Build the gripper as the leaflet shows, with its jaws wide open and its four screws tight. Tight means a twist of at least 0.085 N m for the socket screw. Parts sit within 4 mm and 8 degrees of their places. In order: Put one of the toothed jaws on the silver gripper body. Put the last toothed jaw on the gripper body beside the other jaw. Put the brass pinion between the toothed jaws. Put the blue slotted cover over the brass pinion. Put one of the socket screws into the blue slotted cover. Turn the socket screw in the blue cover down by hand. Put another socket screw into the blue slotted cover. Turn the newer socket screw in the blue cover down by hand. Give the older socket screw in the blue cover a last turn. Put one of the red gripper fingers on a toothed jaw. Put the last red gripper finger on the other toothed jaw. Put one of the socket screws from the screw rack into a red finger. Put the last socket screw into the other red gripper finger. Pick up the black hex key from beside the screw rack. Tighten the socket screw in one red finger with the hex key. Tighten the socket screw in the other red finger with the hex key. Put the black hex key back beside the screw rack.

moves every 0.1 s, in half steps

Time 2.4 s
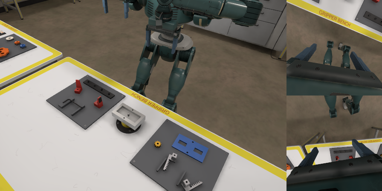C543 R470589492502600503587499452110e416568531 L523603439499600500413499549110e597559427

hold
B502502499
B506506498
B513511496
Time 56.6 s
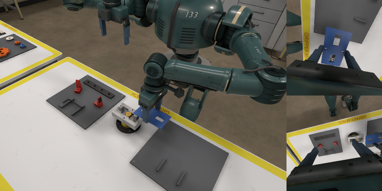C543 R476589428503600503581499441110e426566474 L510633368500600498440499420069e585575345

L442500531
L442496531
L444498533
L444506535
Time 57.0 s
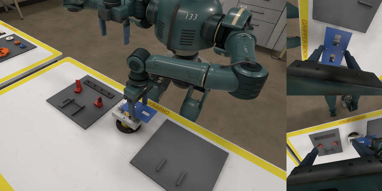C543 R476589428503600503581499441110e427566474 L499633374500600498441499420069e571575348

L450512530
L457518525
L469524521
L478526515
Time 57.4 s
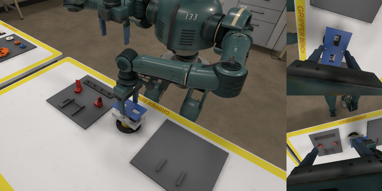C543 R476589428503600503581499441110e427566474 L489637380500600498441498420069e561577352

L489524508
L498518502
hold
L502502500
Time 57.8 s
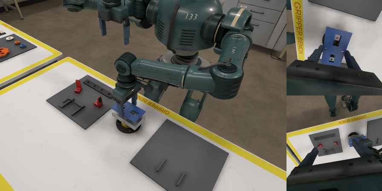C543 R476589428503600503581499441110e426566474 L489640381500600498441498420069e559579353

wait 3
L500500500
hold
hold
L502502502
hold
L500502500
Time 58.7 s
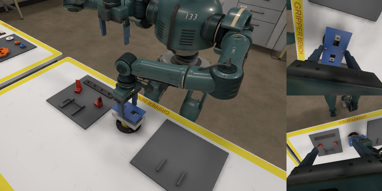C543 R476589428503600503581499441110e426566474 L489641381500600498440498420069e559579353

hold
L500502500
L500502502
L500502502
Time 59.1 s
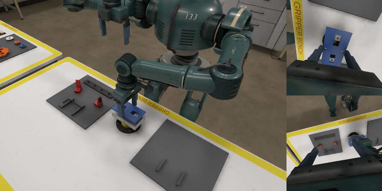C543 R476589428503600503581499441110e426566474 L489641381500600498441498420069e559580353

L500502502
hold
L502502500
hold
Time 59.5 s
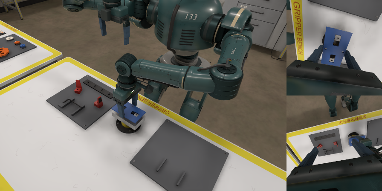C543 R476589428503600503581499441110e426566474 L489642381500600498440498420069e559580353

hold
L500500500
L500502500
hold
L500502500
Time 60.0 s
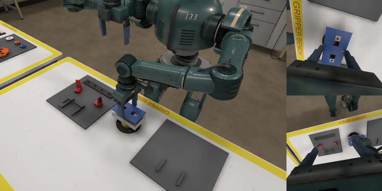C543 R476589428503600503581499441110e426566474 L489642381500600498440498420069e559580353

L500504500
L500506500
L500506502
L500504502
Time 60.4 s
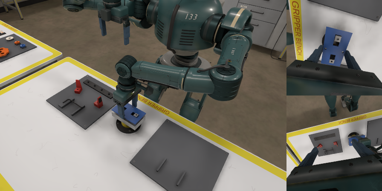C543 R476589428503600503581499441110e426566474 L489643381500600498440498420069e559581353

L500504502
L500506500
L500506500
L500504500
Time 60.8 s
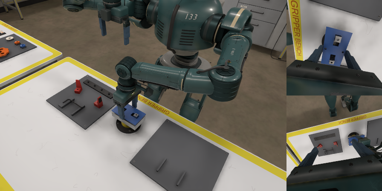C543 R476589428503600503581499441110e426566474 L489645381500600498440498420069e559581353

L500504500
L500506500
L500504500
L500502498
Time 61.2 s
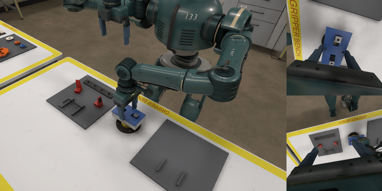C543 R476589428503600503581499441110e426566474 L489646381500600498440498420069e559582353

L500502498
L500502500
L500502500
L500502500
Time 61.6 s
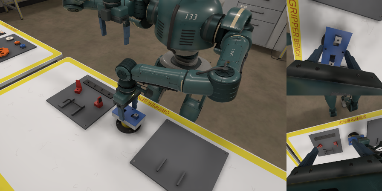C543 R476589428503600503581499441110e426566474 L489646381500600498440498420069e559582353

L500502498
L500504500
L500500500
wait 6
L500500502
hold
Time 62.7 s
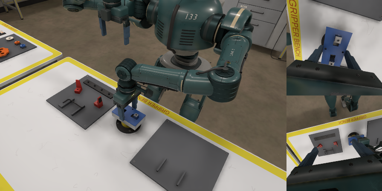C543 R476589428503600503581499441110e426566474 L489646381500600498441498420069e559582353

hold
L498500502
L498502502
hold
L500504500
L500506500
L500500500
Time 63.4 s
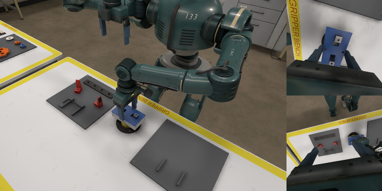C543 R476589428503600503581499441110e426566474 L489646381500600498440498420069e559582353

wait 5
L502498500
L502498498
hold
hold
